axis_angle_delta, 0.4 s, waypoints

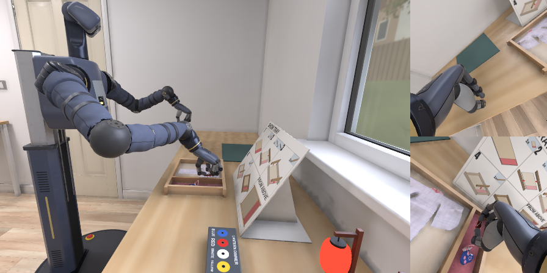R 567 -213 49, 0 0 -100, 98 -19 0, 10, tips 17 29 107, 18 64 108, 6 44 65, -10 42 57, -21 41 52. L 502 262 175, 0 0 -100, -97 22 0, 4, tips 9 -15 124, 18 -28 115, 5 -40 120, -13 -47 121, -28 -49 109. Base. Camera 418 -974 408, 16 96 -24, 99 -16 2

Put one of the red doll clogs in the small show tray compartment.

right position: -0.1 0.1 -0.5; rotation: 0.14 0.26 -0.96 0.4; gripper: 0.6; thumb: 0.0 0.2 -0.1; index: 0.0 -0.4 -0.2; middle: 0.0 0.0 0.0; ring: 0.0 0.0 0.0; little: 0.0 0.0 0.0
left position: 0.0 0.0 0.0; gripper: 0.5; thumb: 0.0 0.1 0.1; index: 0.0 0.0 0.0; middle: 0.0 0.0 0.0; ring: 0.0 0.0 0.0; little: 0.0 -0.1 0.0
